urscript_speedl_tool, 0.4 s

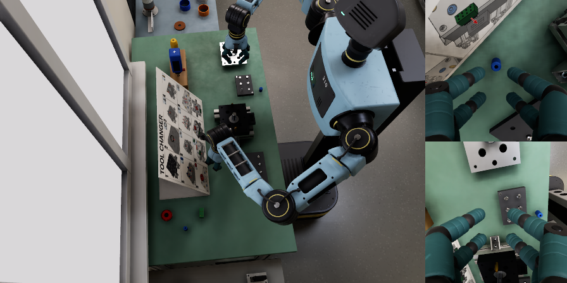R 66 1106 868, 0 100 0, 100 0 -8, 26, tips 19 -21 131, 19 21 131, -19 21 131, -19 -21 131. L -1 1221 471, 0 100 0, 64 0 77, 25, tips 19 21 131, 19 -21 131, -19 -21 131, -19 21 131. Base. Camera 2106, -2 91 41, 100 2 0

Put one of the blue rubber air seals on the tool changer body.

speedl(in_tool([0.000, 0.000, 0.000, 0.00, 0.00, 0.00]), a=5) # right
rq_move(195) # right
set_thumb([0.000, 0.000, 0.000]) # right
set_index([0.000, 0.000, 0.000]) # right
set_middle([0.000, 0.000, 0.000]) # right
set_ring([0.000, 0.000, 0.000]) # right
speedl(in_tool([0.003, 0.002, 0.044, 0.00, 0.00, 0.00]), a=5) # left
rq_move(195) # left
set_thumb([0.000, 0.000, 0.000]) # left
set_index([0.000, 0.000, 0.000]) # left
set_middle([0.000, 0.000, 0.000]) # left
set_ring([0.000, 0.000, 0.000]) # left
set_base([0.000, 0.000, 0.000])
